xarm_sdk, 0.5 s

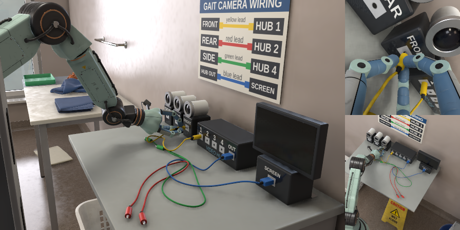R 706 166 46, 93 -9 -36, 10 -87 48, 8, tips 0 -14 145, 10 4 144, -9 7 144. Base. Camera 166 -791 427, 45 84 -29, 88 -47 0
arm.set_servo_cartesian([706.0, 165.7, 46.2, 126.3, -53.0, 54.3])
arm.set_gripper_position(48)
arm.move_thumb(0.0, -14.5, 145.4)
arm.move_index(9.6, 4.1, 144.1)
arm.move_middle(-8.6, 7.1, 144.3)
base.move(0.0, 0.0, 0.0)

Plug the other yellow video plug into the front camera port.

arm.set_servo_cartesian([708.8, 165.3, 46.0, 126.3, -53.0, 54.3])
arm.set_gripper_position(0)
arm.move_thumb(1.0, 0.6, 137.4)
arm.move_index(-5.6, -6.5, 133.1)
arm.move_middle(1.6, -4.6, 136.3)
base.move(0.2, 0.0, 0.0)
